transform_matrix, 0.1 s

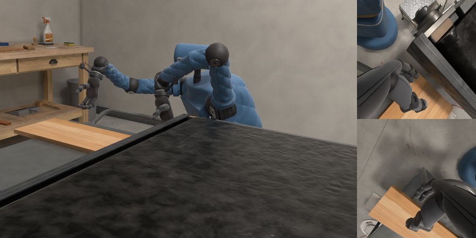R 805 -53 833, 63 71 -31, -22 -22 -95, 57, tips 17 10 124, 27 83 125, 6 84 125, -16 84 121. L 508 338 810, 57 70 -43, 55 6 83, 57, tips 17 -10 124, 27 -83 125, 6 -84 125, -16 -84 121. Camera 896 1791 1249, -30 -92 -26, -95 29 6
right matrix: 0.742 -0.220 0.633 0.805 -0.670 -0.215 0.711 -0.053 -0.021 -0.951 -0.308 0.833; gripper: 0.057; thumb: 0.017 0.010 0.124; index: 0.027 0.083 0.125; middle: 0.006 0.084 0.125; ring: -0.016 0.084 0.121
left matrix: -0.609 0.554 0.567 0.508 0.708 0.059 0.704 0.338 0.357 0.830 -0.428 0.810; gripper: 0.057; thumb: 0.017 -0.010 0.124; index: 0.027 -0.083 0.125; middle: 0.006 -0.084 0.125; ring: -0.016 -0.084 0.121

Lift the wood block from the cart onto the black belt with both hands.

right matrix: 0.743 -0.221 0.632 0.810 -0.669 -0.216 0.711 -0.053 -0.021 -0.951 -0.309 0.829
left matrix: -0.610 0.554 0.567 0.507 0.708 0.059 0.704 0.337 0.357 0.830 -0.428 0.810
